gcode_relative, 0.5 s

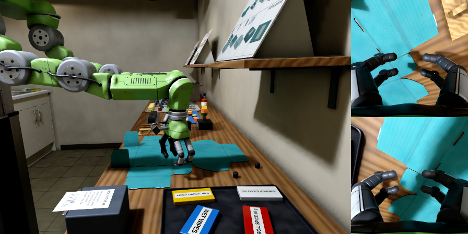R 647 -168 47, -7 5 -100, -51 86 8, 47, tips 18 -32 131, 18 31 131, -18 31 130, -18 -31 131. L 644 199 47, -7 -5 -100, 50 86 -8, 48, tips 18 32 131, 18 -32 131, -18 -32 131, -18 32 131. Base. Camera 650 -911 361, 0 98 -21, 100 -1 -3

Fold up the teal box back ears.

T1 G91 G1 X3.3 Y-2.2 Z-47.9 A0.0 B0.0 C-0.5 S47.1
T2 G91 G1 X6.9 Y-13.1 Z-46.7 A0.0 B0.0 C0.5 S47.7
